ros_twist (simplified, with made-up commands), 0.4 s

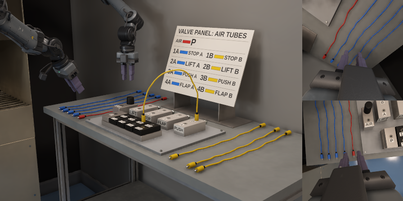R 131 -42 134, 34 39 -86, 75 -66 0, 28. L 290 245 125, 0 -1 -100, -96 29 0, 28. Base. Camera 599 -1499 472, -11 96 -25, 99 11 -1

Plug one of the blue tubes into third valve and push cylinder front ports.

right_twist: {linear: {x: -0.019, y: 0.061, z: -0.046}, angular: {x: -0.44, y: 0.39, z: -0.04}}
right_gripper: {position: 0.028}
left_twist: {linear: {x: 0.088, y: 0.053, z: -0.061}, angular: {x: 0.49, y: -0.21, z: -0.50}}
left_gripper: {position: 0.028}
cmd_vel: {linear: {x: 0.000, y: 0.000}, angular: {z: 0.000}}
